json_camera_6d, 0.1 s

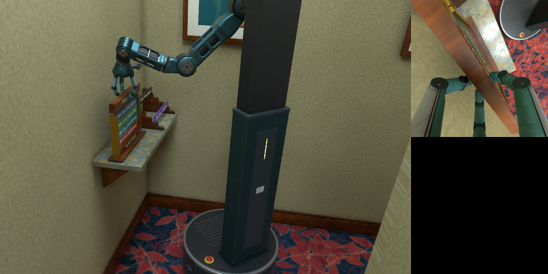R -377 -194 1529, -9 90 43, 36 43 -83, 28, tips 0 -19 149, 26 15 153, -15 9 149. Base. Camera 1529, 5 -91 -42
{"arm": {"position": [-0.377, -0.194, 1.529], "rotation": [0.929, -0.081, 0.362, 0.360, 0.427, -0.830], "gripper": 0.028, "thumb": [0.000, -0.019, 0.149], "index": [0.026, 0.015, 0.153], "middle": [-0.015, 0.009, 0.149]}, "base": [0.000, 0.000, 0.000]}

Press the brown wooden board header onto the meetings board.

{"arm": {"position": [-0.376, -0.194, 1.529], "rotation": [0.929, -0.087, 0.359, 0.361, 0.422, -0.832], "gripper": 0.013, "thumb": [0.000, -0.015, 0.147], "index": [0.006, 0.004, 0.144], "middle": [-0.009, 0.005, 0.146]}, "base": [0.000, 0.000, 0.000]}
